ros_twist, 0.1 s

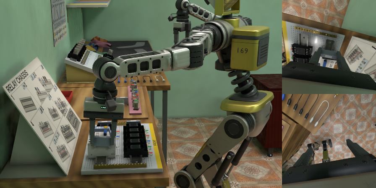R 384 -243 204, 0 0 -100, 0 -100 0, 110. L 89 779 84, 7 5 -100, 79 61 8, 47. Base. Camera -574 1546 515, 54 -79 -28, -83 -56 -1

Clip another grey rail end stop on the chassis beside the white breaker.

right_twist: {linear: {x: 0.000, y: 0.000, z: 0.000}, angular: {x: 0.00, y: 0.00, z: 0.00}}
right_gripper: {position: 0.110}
left_twist: {linear: {x: -0.003, y: 0.005, z: -0.063}, angular: {x: 0.00, y: 0.00, z: 0.00}}
left_gripper: {position: 0.037}
cmd_vel: {linear: {x: 0.000, y: 0.000}, angular: {z: 0.00}}
